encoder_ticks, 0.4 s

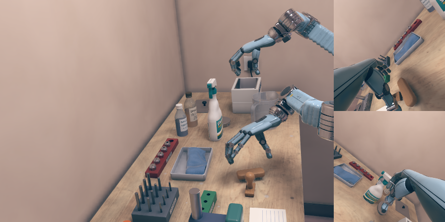R joints 122 61 -67 111 78 -92 77, 537 -42 300, 0 0 -100, 100 0 0, 58, tips 16 52 128, 25 126 127, 7 126 127, -11 127 123, -27 130 106. L joints 92 81 -77 136 51 -99 86, 506 268 92, -10 29 -95, -94 -34 0, 108, tips 16 -23 126, 25 -155 128, 6 -155 127, -11 -156 122, -28 -156 103. Torso joints 311. Camera 382 1293 714, 34 -86 -38, -94 -31 -13
3432,2744,1284,3310,2935,1002,2920,58,16,52,128,25,126,127,7,126,127,-11,127,123,-27,130,106,3098,2975,1173,3592,2624,923,3026,108,16,-23,126,25,-155,128,6,-155,127,-11,-156,122,-28,-156,103,311

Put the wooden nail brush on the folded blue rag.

3432,2744,1284,3310,2935,1002,2920,58,17,51,128,25,126,127,7,126,127,-11,127,123,-27,130,107,3051,2953,1148,3592,2563,933,3059,108,16,-23,127,25,-155,128,6,-155,127,-11,-156,122,-28,-156,103,310
